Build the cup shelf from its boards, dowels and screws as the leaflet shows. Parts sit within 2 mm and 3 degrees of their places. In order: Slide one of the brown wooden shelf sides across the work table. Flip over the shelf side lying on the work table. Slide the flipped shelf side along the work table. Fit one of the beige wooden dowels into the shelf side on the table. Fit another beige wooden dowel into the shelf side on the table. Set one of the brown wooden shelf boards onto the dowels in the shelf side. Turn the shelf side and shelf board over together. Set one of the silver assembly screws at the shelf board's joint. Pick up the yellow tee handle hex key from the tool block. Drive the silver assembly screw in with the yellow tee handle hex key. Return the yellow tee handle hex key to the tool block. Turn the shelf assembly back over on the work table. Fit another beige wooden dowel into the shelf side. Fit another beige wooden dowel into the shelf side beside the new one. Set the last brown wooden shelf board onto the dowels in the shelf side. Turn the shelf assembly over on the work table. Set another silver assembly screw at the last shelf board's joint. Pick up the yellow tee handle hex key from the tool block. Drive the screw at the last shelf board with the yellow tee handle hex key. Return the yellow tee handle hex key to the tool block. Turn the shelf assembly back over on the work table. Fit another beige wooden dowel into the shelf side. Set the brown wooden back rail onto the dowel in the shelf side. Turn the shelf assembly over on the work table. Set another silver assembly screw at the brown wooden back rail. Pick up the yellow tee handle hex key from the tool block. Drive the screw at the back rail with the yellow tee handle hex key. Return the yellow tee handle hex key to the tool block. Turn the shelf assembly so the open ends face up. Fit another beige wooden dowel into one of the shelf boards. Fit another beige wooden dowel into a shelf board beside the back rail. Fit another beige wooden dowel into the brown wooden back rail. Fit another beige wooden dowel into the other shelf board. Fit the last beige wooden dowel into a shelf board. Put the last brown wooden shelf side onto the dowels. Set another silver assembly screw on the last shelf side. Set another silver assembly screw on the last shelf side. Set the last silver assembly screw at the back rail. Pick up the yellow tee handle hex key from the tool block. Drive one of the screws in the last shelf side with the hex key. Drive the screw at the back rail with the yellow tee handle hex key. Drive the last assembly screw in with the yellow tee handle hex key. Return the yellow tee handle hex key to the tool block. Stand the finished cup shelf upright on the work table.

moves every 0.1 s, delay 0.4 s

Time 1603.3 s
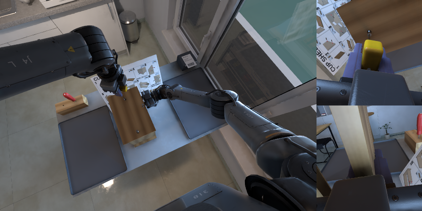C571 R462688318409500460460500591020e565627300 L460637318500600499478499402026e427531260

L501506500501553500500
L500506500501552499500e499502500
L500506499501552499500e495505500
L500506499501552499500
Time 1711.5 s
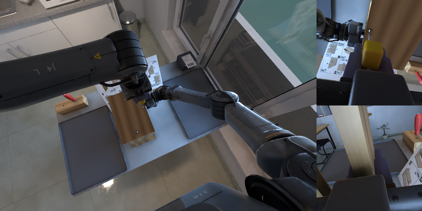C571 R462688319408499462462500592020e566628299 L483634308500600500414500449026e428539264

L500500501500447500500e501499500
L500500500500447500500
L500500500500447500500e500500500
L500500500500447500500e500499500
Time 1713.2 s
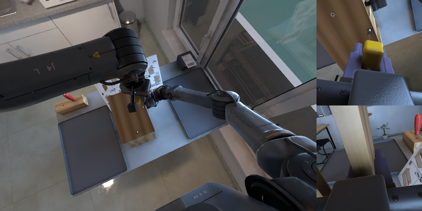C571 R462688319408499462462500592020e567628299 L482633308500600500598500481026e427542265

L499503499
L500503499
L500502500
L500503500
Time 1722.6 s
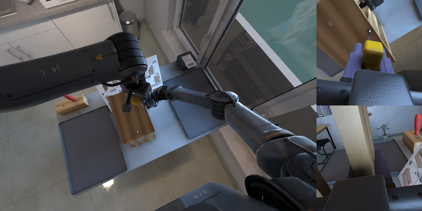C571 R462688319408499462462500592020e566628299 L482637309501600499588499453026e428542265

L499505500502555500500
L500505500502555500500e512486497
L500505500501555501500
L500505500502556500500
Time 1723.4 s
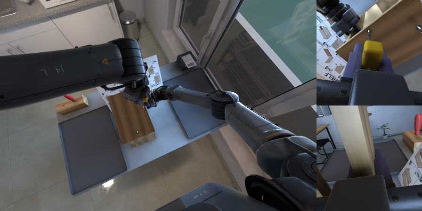C571 R462688319408500462462500592020e566628299 L483636308500600498448499415026e436529262

L500505500501556500500e503500500
L500505500501556500500
L499505500501555499500e500501501
L500505500501555499500e495505502
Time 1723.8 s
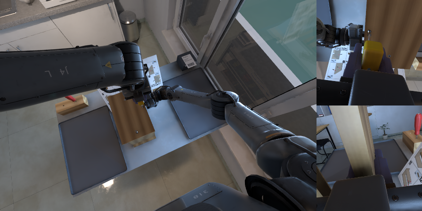C571 R462688319408500462462500592020e566628299 L482637308500600499402500480026e441524260

L500505500501555500500e500502501
L500505500501556500500e501501501
L500505500501556499500e498503502
L500505500501555499500e500501501
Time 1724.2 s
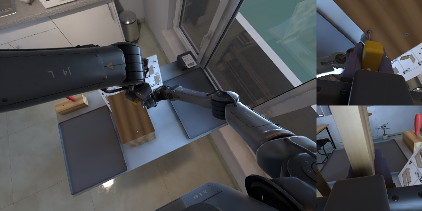C571 R462688319408500462462500592020e566628299 L482636308500600499419501558026e442522260

L500505500501555500500e501501501
L500505500501555500500e499503502
L500505500501552500500e500502501
L500505500501533500500
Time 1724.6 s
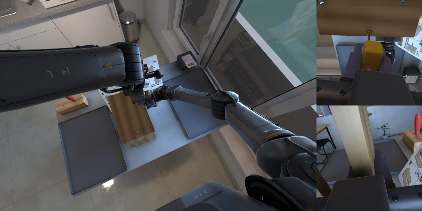C571 R462688318408500462462500592020e566628299 L482637308500600499487501599026e442523260

L500505500501513500500
hold
hold
hold
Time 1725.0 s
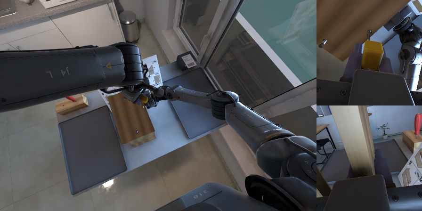C571 R462688318408500462462500592020e566628299 L482637308500600500562500579026e442523260

hold
L500502500501501500500
L500500500501500500500
L500497500
L500494501500497500500
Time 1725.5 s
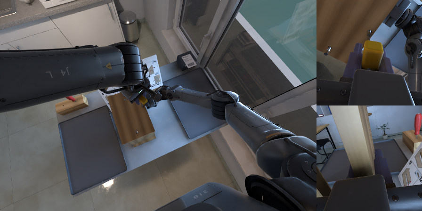C571 R462688319408500462462500592020e566628299 L482637308500600500569500572026e442522260

L500495501500477500500
L500498500500457500500
L500500499500449500500
L500500499500448500500
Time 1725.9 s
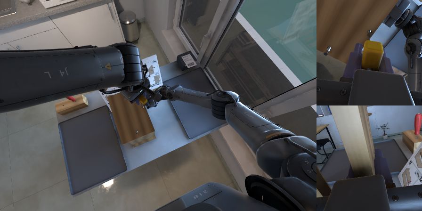C571 R462688319408500462462500592020e566628299 L482636308500600500569499572026e442522260

L501500500500447500500
L501500500499447500500
L501500500499447500500
L500500499500447501500e493511503
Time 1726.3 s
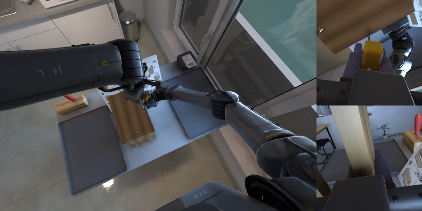C571 R462688318408500462462500592020e566628299 L482635308500600500521500598026e437525261

L500500499500447501500
L501500500500447500500
L500500501500447500500
L500500500500447500500
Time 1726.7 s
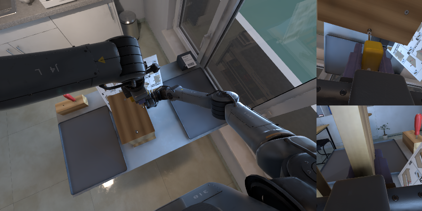C571 R461688318408500462462500592020e566628299 L483635308500600500443501582026e432532263

L501500500500448500500e496511503
L501500501500448500500e500504502
L500501501500447501500e501501501
L500501500500447500500e501500500
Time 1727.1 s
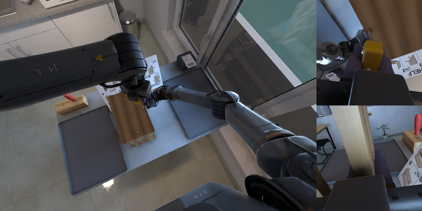C571 R462688319408499462462500592020e566628299 L483635308500600500401500515026e429538264

L500500500500447500500e500500500
L499500501499447500500e501499500
L500500501500447500500e500500500
L500500500500447500500e500499499
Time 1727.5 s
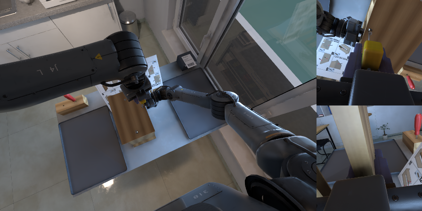C571 R462688319408499462462500592020e566628299 L483635309500600500422500438026e428541265

L499500500500447500500e500500500
L499500500500447500500e499503501
L500500500500447500500e499501500
L500500500500447500500e500501500
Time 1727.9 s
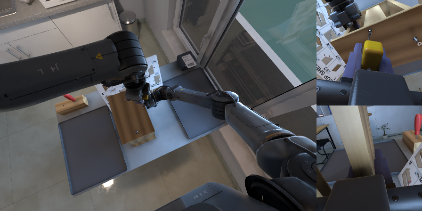C571 R462688319408499462462500592020e566628299 L482635309500600500492500400026e428541265

L500499500500447500500e500498500
L499500500500451500500
L500500500500470500500
L500500500500489500500
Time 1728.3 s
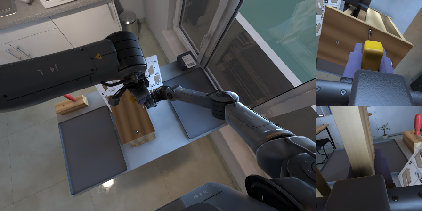C571 R462688319408499462462500592020e566628299 L482635309500600500567500426026e428542265

Le501497499
hold
hold
hold
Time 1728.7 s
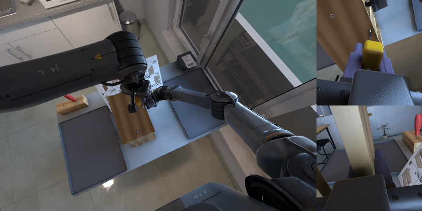C571 R460684313408499462462500592020e564624293 L481631303500600500599500483026e426539260

hold
hold
hold
hold
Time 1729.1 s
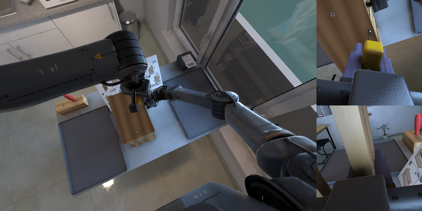C571 R462688319408499462462500592020e566628299 L482635309500600500599500485026e428542265

hold
hold
hold
hold
hold
